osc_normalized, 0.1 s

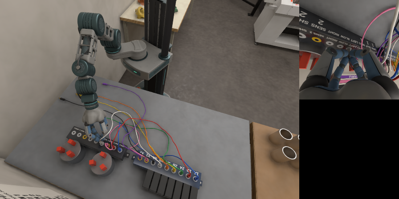R 641 317 91, 35 51 -79, -26 86 44, 12, tips 0 -16 158, 15 0 158, 0 15 157, -15 0 157. Base. Camera 672 662 806, -42 -36 -83, -67 74 2

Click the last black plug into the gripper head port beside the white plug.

[-0.011, -0.015, 0.010, 0.000, 0.000, 0.000, 0.74, 0.000, 0.000, 0.000, 0.000, 0.000, 0.000, 0.000, 0.000, 0.000, 0.000, 0.000, 0.000, 0.000, 0.000, 0.000]
